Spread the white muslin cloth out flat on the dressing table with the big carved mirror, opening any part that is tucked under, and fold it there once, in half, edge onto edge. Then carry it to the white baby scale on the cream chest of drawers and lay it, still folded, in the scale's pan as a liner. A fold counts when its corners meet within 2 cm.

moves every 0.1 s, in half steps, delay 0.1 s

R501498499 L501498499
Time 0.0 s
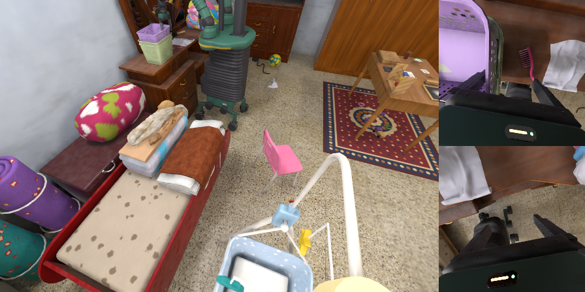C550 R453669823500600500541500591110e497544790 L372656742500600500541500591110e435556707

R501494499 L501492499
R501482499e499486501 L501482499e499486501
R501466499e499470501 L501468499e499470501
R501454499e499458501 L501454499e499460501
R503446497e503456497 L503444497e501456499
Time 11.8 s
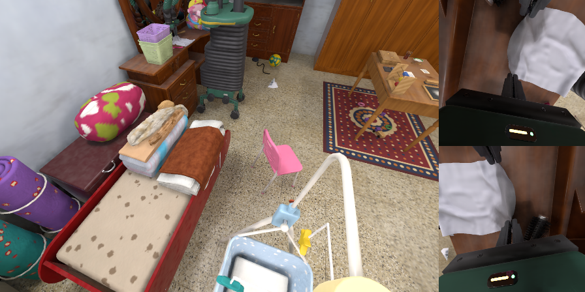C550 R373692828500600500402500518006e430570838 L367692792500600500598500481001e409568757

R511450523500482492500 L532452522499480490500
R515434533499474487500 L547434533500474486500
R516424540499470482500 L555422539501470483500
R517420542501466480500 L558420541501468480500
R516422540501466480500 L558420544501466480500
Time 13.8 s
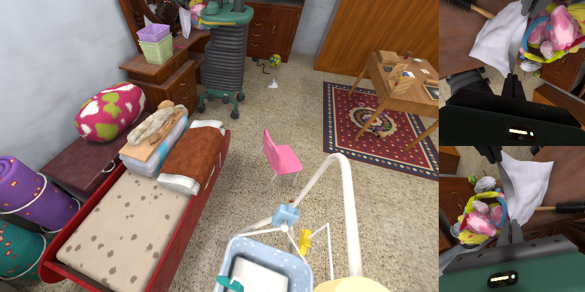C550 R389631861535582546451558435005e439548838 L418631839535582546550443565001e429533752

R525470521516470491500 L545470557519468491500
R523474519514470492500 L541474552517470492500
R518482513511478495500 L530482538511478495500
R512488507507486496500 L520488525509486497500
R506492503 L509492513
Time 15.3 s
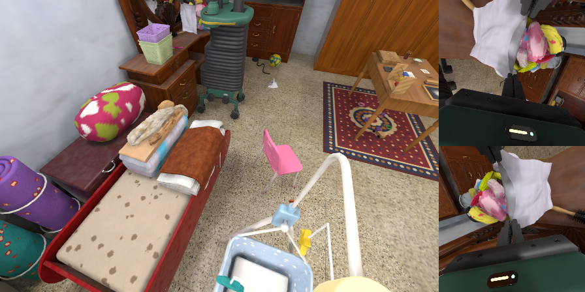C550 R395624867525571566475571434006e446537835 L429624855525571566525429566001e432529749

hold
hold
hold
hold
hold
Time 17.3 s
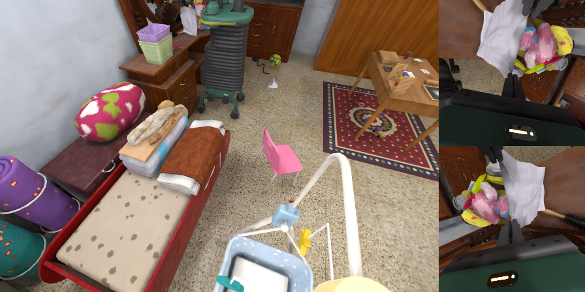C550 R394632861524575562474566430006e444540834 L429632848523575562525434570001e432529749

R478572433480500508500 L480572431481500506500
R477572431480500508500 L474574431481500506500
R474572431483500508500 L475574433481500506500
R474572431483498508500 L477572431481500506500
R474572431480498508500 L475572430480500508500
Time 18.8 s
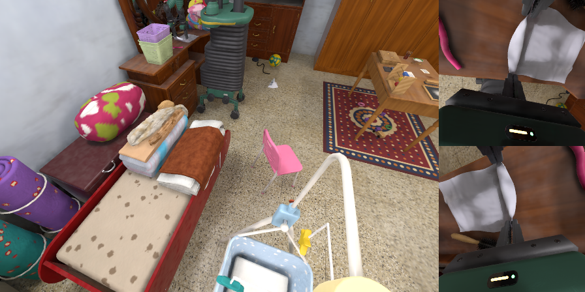C550 R374689808508597521466522409006e427579823 L408690796509597521534477591001e418550758

R484528454491500505500 L485528451490500504500
R486524456493500504500 L486524456493500504500
R487520460494500503500 L488522461494500503500
R491514470 L491514470
R494508481497500503514 L495508480497500503508
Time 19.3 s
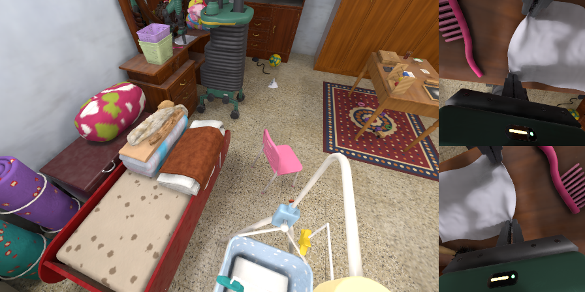C550 R369698796506599514466515407006e427591816 L404698784506599515534484593001e414555757

R498502489499500501503 L496502487
R499496493500500503507 L499498493499500501511
R500496494 L499496493
R500496494500500500516 L499494493500500500508
R502496493 L499494493
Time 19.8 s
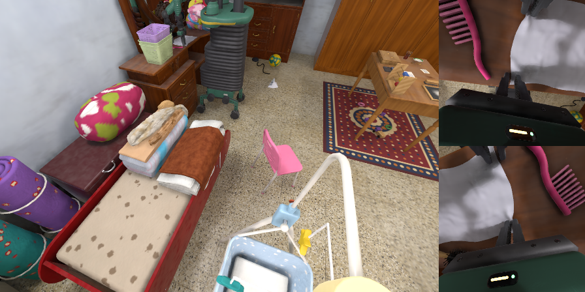C550 R368699793505599513466514407008e427594813 L402699780505599513535486593016e413556756

R499492493 L500494494
R500486497 L502488496
R503476500 L501478499
R503464509499506501500 L500466500499504501500
R502458520499512501500 L499458501499512501500
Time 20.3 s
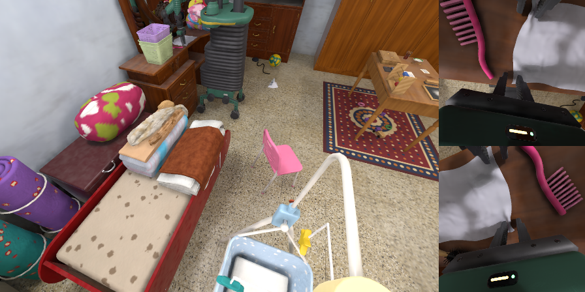C550 R367697791505599513466514407024e428594812 L402697779505599514535486593024e414554754

R503460535499522501500 L497462503497522500500
R504466548499530501500 L496468507497530500500
R504472557496534501500 L493472510496536501500
R505476558496536501500 L490476510496538501500
R507478560497538500500e503480550 L488478508497536503500
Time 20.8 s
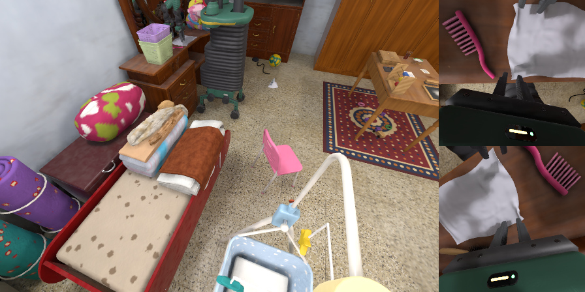C550 R367688801506599510447512416024e427583822 L400688779506599510554488584024e419547756

R509478560499538501500e504478551 L488480508497536503500
R514480558499536501500 L486482508497538503500
R515482557497536503500 L483484508499538501500
R515484557497538503500 L480484511499536501500
R517486556499538501500 L477486511497536503500
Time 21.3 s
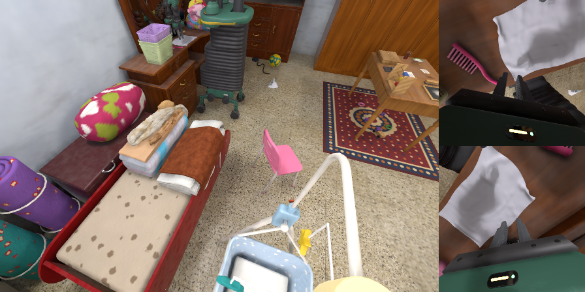C550 R369684816507600505422509439024e428574835 L396684782507600506579491561024e420546757

R518486554499536501500 L477488511498536504500
R522488553499536501500 L476488512498538504500
R524488552500538503500 L473488515498538504500
R524488549500538503500 L471490516498536504500
R525490547500536503500 L470492517500536503500
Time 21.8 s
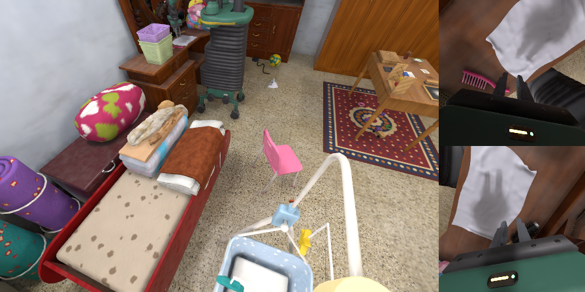C550 R374681830505600502405506469024e432566845 L389681785506600502595494531024e419547758

R530492546499536501500 L468492519500536503500
R530492543500536503500 L467494520500536503500
R531494542500538503500 L463494521500538506500
R531494539500538503500 L462494524501538504500
R531494536500536503500 L462494527501536504500
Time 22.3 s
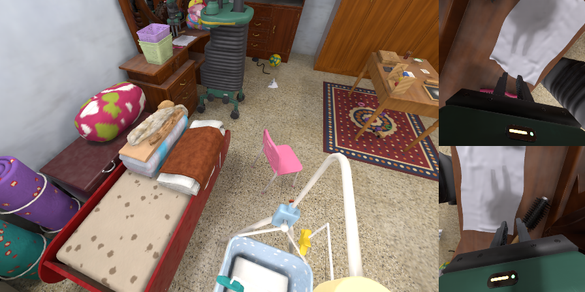C550 R381680842503600500400503502024e437559851 L380680790504600500600496498024e417552758

R530496532500534503500 L465496527501534504500
R530498529500532503500 L468496527501532504500
R523496522501524501500 L475498520500524503500
R517496512501516501500 L484498512501516501500
R507496504 L493496504
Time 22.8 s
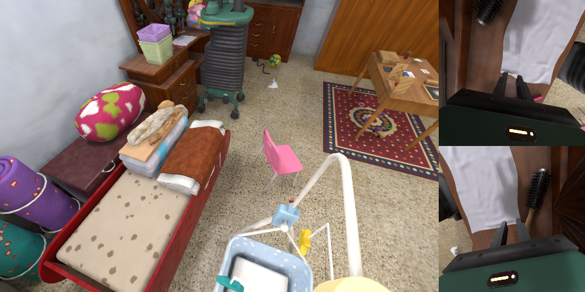C550 R388680851500600500405500531024e441553854 L371680798501600499595499469024e414558759

hold
hold
hold
R499506499 L497508503
R493520498500502500500 L491522505501502501500
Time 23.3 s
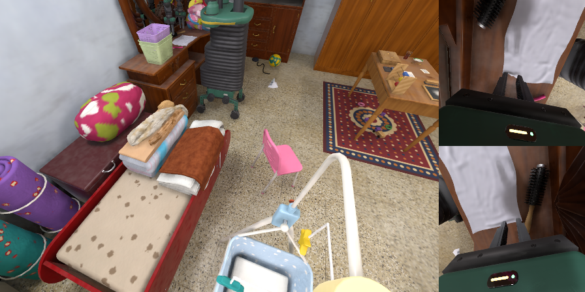C550 R389680852499600500406499534024e442552854 L370680798501600500594499466024e414559759

R484540498 L486542511
R477556499500502500500 L478556515500504500500
R479564501500502500500 L478562515
R484562501 L484560509
R493548498501502501500 L491550505500500503500
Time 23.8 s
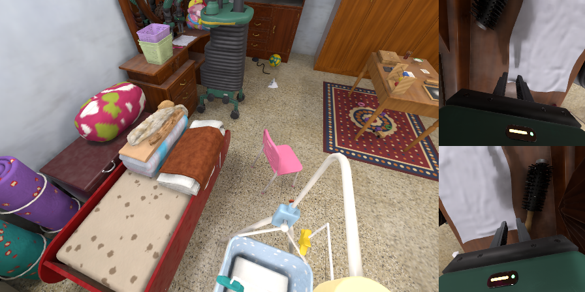C550 R384693852500600499407501536024e437564854 L365693802501600500593498463024e411573763

R499534496 L499538501
R501520499 L501522499
R501510499 L503510497
R503502497
R506498497500500500497 L506498497501500501497
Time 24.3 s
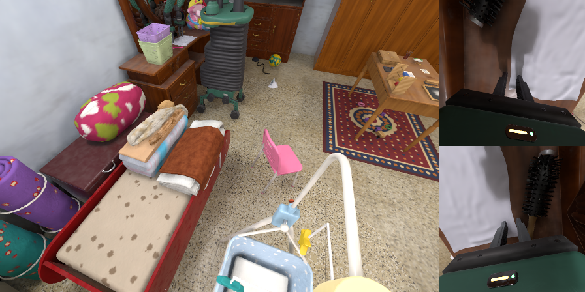C550 R383701852500600500407500537024e434572854 L364701802500600499593499463024e410582764

R507496496500500500496 L507498496500500500496
R507496496500500500497 L509498495
R507496496 L509498497500500500497
R507496496500500500497 L510498496
R507496496 L510498496500502500497
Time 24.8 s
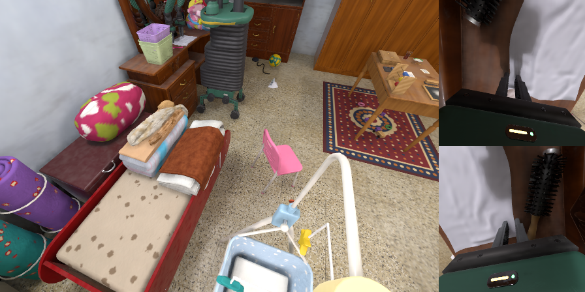C550 R385701851500600500407500537015e434571853 L366701802500600499593500464017e410580764

R509496495500500500497 L507496496
R507496496 L504496496500500500497
R504496499500500500497 L503496497
R501494499 L501494499501500501497
R501490499501500501497 L504490499
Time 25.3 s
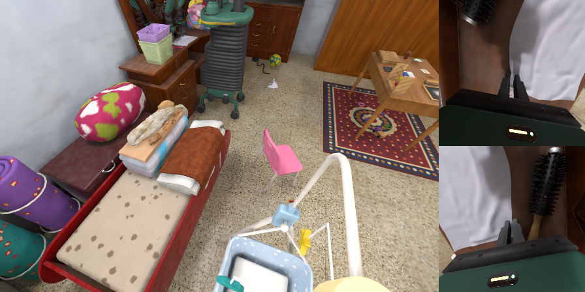C550 R386701851500600500407500537008e434570853 L367701801500600499593499463006e410579764

R507470496504500507500 L510470496503500506497
R514452495505500511500 L516452493505498511500
R514460495503500509500 L513460493
hold
R503498500500500500500
